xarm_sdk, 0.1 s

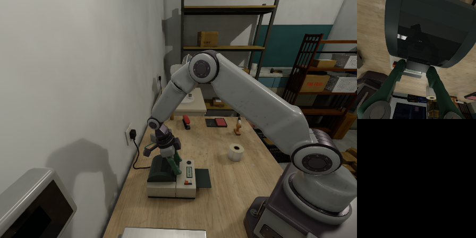R 380 112 115, -23 -23 -94, 70 -71 0, 50. Camera 66 398 572, 64 -59 -50, -68 -73 0
arm.set_servo_cartesian([380.2, 111.7, 115.4, 179.9, 19.2, 44.8])
arm.set_gripper_position(424)

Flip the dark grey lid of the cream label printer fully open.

arm.set_servo_cartesian([387.9, 119.9, 142.3, 180.0, 16.9, 44.9])
arm.set_gripper_position(386)
